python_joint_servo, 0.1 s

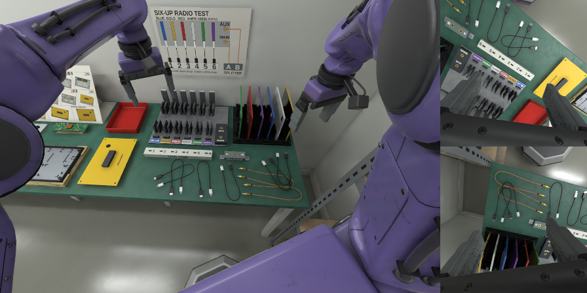R joints 169 -19 -37 121 45 -76 -26, 365 -392 1176, 0 0 -100, 0 100 0, 94. L joints 131 -14 30 42 20 -108 65, 586 -5 1209, 0 0 -100, 0 100 0, 94. Torso joints 817. Base. Head -21 52. Camera 118 -27 1526, 57 -22 -79, -36 -93 0
right.servo_j([2.958, -0.328, -0.654, 2.104, 0.786, -1.325, -0.449])
right.gripper.move(0.094)
left.servo_j([2.287, -0.247, 0.532, 0.740, 0.354, -1.878, 1.138])
left.gripper.move(0.094)
torso.move(0.817)
base.move(0.000, 0.000, 0.000)
head.move(-0.370, 0.913)

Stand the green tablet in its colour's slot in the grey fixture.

right.servo_j([2.934, -0.323, -0.644, 2.080, 0.792, -1.330, -0.432])
left.servo_j([2.236, -0.257, 0.525, 0.668, 0.363, -1.918, 1.143])
base.move(0.021, 0.000, 0.031)
